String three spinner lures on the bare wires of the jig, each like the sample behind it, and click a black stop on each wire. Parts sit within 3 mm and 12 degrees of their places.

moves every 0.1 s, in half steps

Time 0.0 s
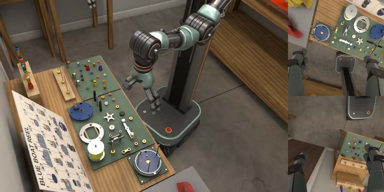C549 R432672561500600500574500433126t500425646i512574647m488574647e457610637 L508672400500600500426500567126t500575645i512426647m488426647e560635456

R505496504 L504498501
R505498504
R504504501499502502500
R502512501497508501500
R500522500497512501500
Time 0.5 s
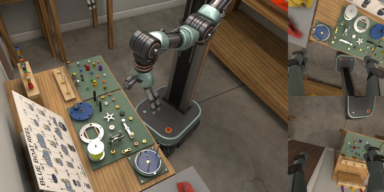C549 R432674561500600499571500430126t500425646i512574647m488574647e457611637 L508672400500600500426500567126t500575645i512426647m488426647e560635457

R500532500497516501500
R501542498497520503500
R503552499497524503500
R508558497497528501500
R513562494497530501500
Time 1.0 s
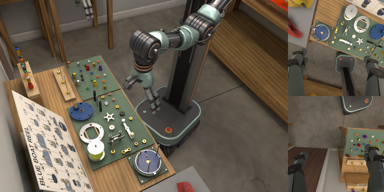C549 R432688560499600497555498417126t500425646i512574647m488574647e463628635 L508672400500600500426500567126t500575645i512426647m488426647e560635457

R517566494499532502500
R522566494500532500500
R526564493501532498500
R529558492503530499500
R529552492503528499500
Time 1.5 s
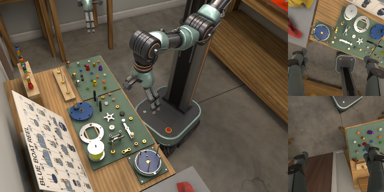C549 R438705558499600498530498405126t500425646i512574647m488574647e476649629 L508672400500600500426500567126t500575645i512426647m488426647e560635457

R531546493503526499500
R528538494503520499500
R523528496503516499500
R518518498503510499500
R512508498500506500500
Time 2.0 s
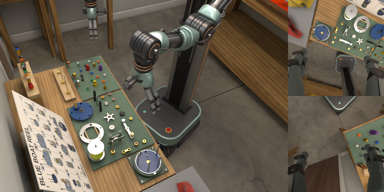C549 R443713556500600500515500401126t500425646i512574647m488574647e486659624 L508672400500600500426500567126t500575645i512426647m488426647e560635457

hold
R502498501
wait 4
R504496501
hold
hold
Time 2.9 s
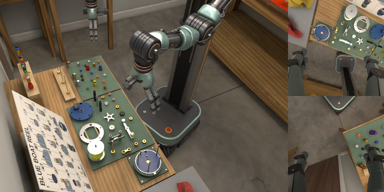C549 R444713556500600500515500401126t500425646i512574647m488574647e486659624 L508672400500600500426500567126t500575645i512426647m488426647e560635457

hold
B500500503
B501502513
B503504530
R504496500 B505507547
B506508559
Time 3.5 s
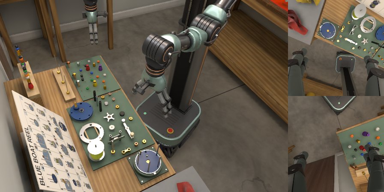C549 R444713545500600499522499403126t500425646i512574647m488574647e482659615 L521672394501600500421501561126t500575645i512426647m488426647e569635454

B506510566
B506510567
B506509563
B505507552
B504505538
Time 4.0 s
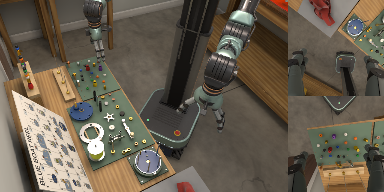C549 R454713510500600500543500410126t500425646i512574647m488574647e474659588 L562672380500600500409500542126t500575645i512426647m488426647e594635450

B502502520
hold
hold
L499496504
hold
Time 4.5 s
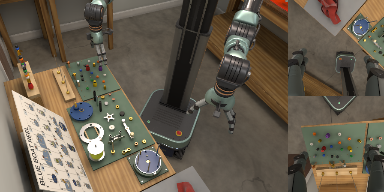C549 R455713506500600500547500412126t500425646i512574647m488574647e473659583 L568672379500600500408500539126t500575645i512426647m488426647e598635450

hold
hold
hold
hold
R501508508t500501500i500499500m500499500
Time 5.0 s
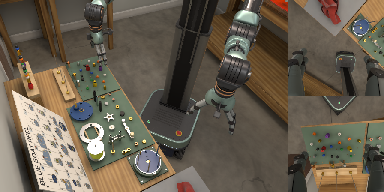C549 R455713505500600500547500411126t500425646i512574647m488574647e473659583 L568672379500600500408500539126t500575645i512426647m488426647e598635450

R501518514t500510500i500490500m500490500
R503528518t500512500i500488500m500488500
R503532521500498500500t500511500i500489500m500489500
R503538524t500508499i500490499m500490499
R502542525t500506500i500489500m500489500
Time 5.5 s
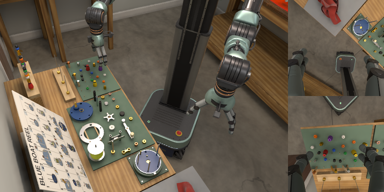C549 R455721510500600500547500412104t500439646i512560647m488560647e475659587 L568672379500600500408500539126t500575645i512426647m488426647e598635450

R502540525t500506500i500489500m500489500
R502536523t500506500i500488500m500488500
R503530518t500507500i500489500m500489500
R504526517t500508500i500489500m500489500
R502522515500498500500t500508500i500488500m500488500
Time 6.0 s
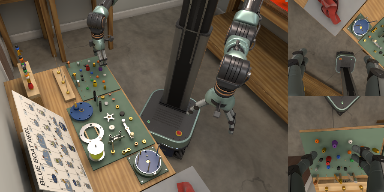C549 R456731515500600500547500412078t500448646i512543647m488543647e478659590 L568672379500600500408500539126t500575645i512426647m488426647e598635450

R502516513t500509500i500488500m500488500
R502508507t500509500i500488500m500488500
Rt500509500i500488500m500488500
Rt500510500i500488500m500488500
Rt500512500i500487500m500487500
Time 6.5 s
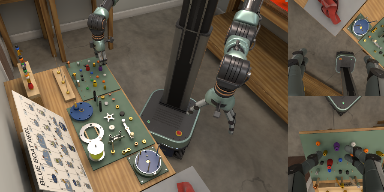C549 R456733517501600500548500412048t500461646i512526647m488526647e479659591 L568672379500600500408500539126t500575645i512426647m488426647e598635450

R502498501t500512500i500494500m500494500
Rt500513500i500494500m500494500
Rt500513500
Rt500504499i500495499m500495499
Rt500501500i500499500m500499500
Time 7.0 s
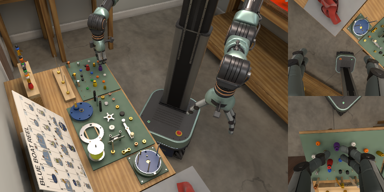C549 R456733517500600500548500412021t500479646i512516647m488516647e479659591 L568672379500600500408500539126t500575645i512426647m488426647e598635450

R502512501t500503500
R502532501t500505500i500501500m500501500
R502540501
R502532501
R502518501
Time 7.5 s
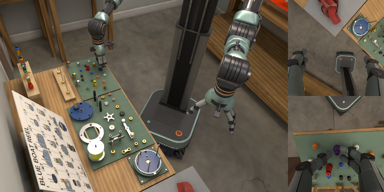C549 R456740517501600500548500412017t500482646i512516647m488516647e483662589 L568672379500600500408500539126t500575645i512426647m488426647e598635450

R502506501
hold
Rt500502500i500498500m500498500
Rt500505500i500495500m500495500
Rt500505500
Rt500505500i500495500m500495500
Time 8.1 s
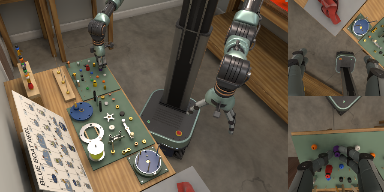C549 R455741516500600500548500412010t500486646i512513647m488513647e483663588 L568672379500600500408500539126t500575645i512426647m488426647e598635450

Rt500505500i500495500m500495500
Rt500501500i500495500m500495500
Rt500502499i500499499m500499499
Rt500505497i500497498m500497498
Rt500507497i500497498m500497498
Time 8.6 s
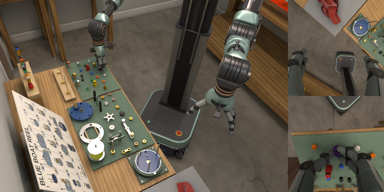C549 R456741517500600500548500412005t500489645i512510646m488511647e483663588 L568672379500600500408500539126t500575645i512426647m488426647e598635450

Rm500496498
hold
hold
R502480501i500496499
R496460499
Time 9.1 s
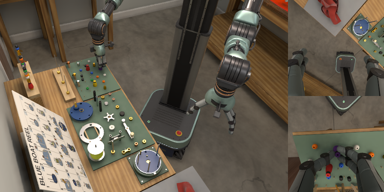C549 R455739516500600500548500412004t500489645i512510647m488510646e483662589 L568672379500600500408500539126t500575645i512426647m488426647e598635450

R476446495
R454442489
R434440482
R423442478
R416444477
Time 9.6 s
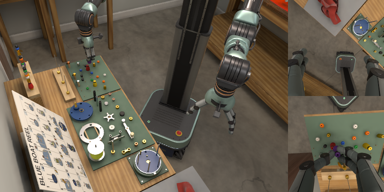C549 R440724512501600500548500412004t500489645i512510647m488510646e469654587 L568672379500600500408500539126t500575645i512426647m488426647e598635450

R418446479
R415442479499500502500
R416444480
R418444479
R418448479
